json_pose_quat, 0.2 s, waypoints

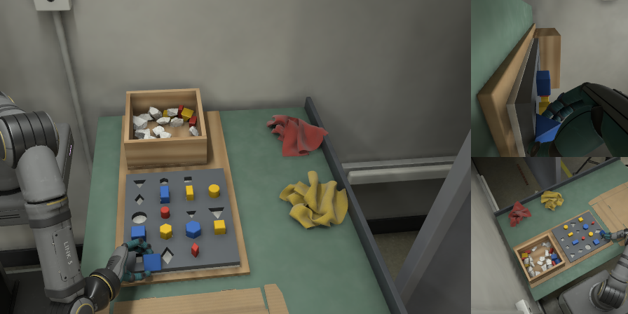R 364 -250 44, 71 27 -65, 2 92 40, 30, tips 13 18 104, 18 61 105, 3 61 105. Base. Camera 421 -851 897, 15 72 -67, 99 -16 5
{"arm": {"position": [0.364, -0.250, 0.044], "rotation": [0.372, 0.087, 0.905, 0.185], "gripper": 0.030, "thumb": [0.013, 0.018, 0.104], "index": [0.018, 0.061, 0.105], "middle": [0.003, 0.061, 0.105]}, "base": [0.000, 0.000, 0.000]}

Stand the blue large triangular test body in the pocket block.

{"arm": {"gripper": 0.015, "thumb": [0.013, 0.025, 0.103], "index": [0.018, 0.056, 0.104], "middle": [0.003, 0.058, 0.105]}}
